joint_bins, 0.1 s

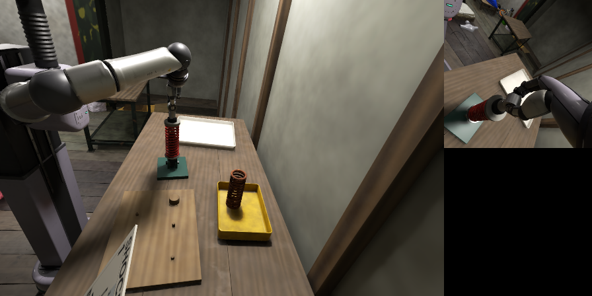R joints 117 41 83 86 -41 -80 -54, 462 -41 278, 0 -1 -100, -19 98 0, 15, tips 12 25 105, 20 51 106, 6 53 106, -8 34 56. Torso joints 754. Base. Camera 572 -757 539, 10 86 -50, 99 -5 12

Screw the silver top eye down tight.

143 135 116 147 109 148 176 1 128 134 125 127 125 126 128 125 126 128 128 128 128 128 128 128
